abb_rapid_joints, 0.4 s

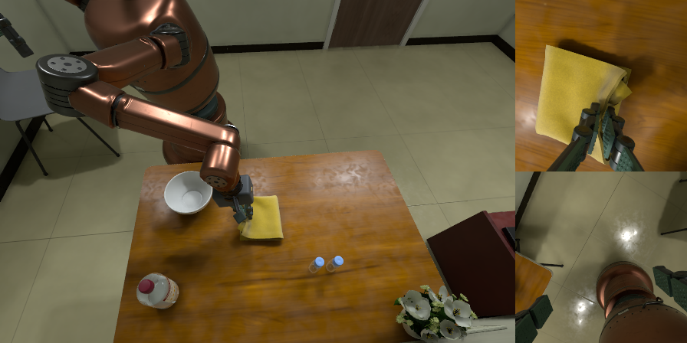R joints 153 39 -91 74 -45 100 -112, 504 81 391, 0 0 -100, 0 -100 0, 138. L joints 122 42 112 110 75 62 101, 374 736 45, -12 14 -98, 65 -74 -19, 7. Torso joints 121. Camera 586 941 739, -43 -33 -84, -63 77 1
T_ROB_R: MoveAbsJ [152.8,39.1,-90.8,73.7,-44.8,100.3,-112.1], vmax, fine, tool0;
T_ROB_R: g_MoveTo 138.0;
T_ROB_L: MoveAbsJ [121.9,41.7,112.3,110.0,74.6,62.2,100.5], vmax, fine, tool0;
T_ROB_L: g_MoveTo 7.0;
Set_torso [121.1];

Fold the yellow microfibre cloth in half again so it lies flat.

T_ROB_L: MoveAbsJ [123.1,45.5,107.2,106.5,71.5,65.9,99.6], vmax, fine, tool0;
T_ROB_L: g_MoveTo 4.1;
